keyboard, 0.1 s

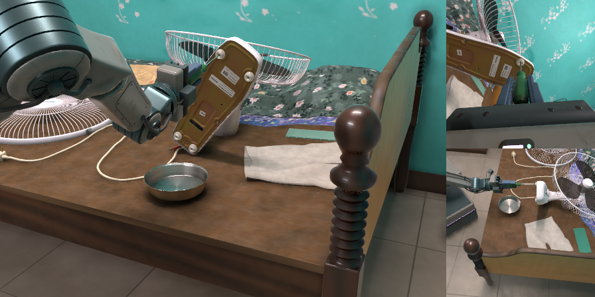R -65 249 1008, 43 -15 89, 8 -98 -20, 23. Camera 1007, -1 39 92, 100 2 0

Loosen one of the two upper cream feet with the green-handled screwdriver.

> w1 k5 e2 l12 x23
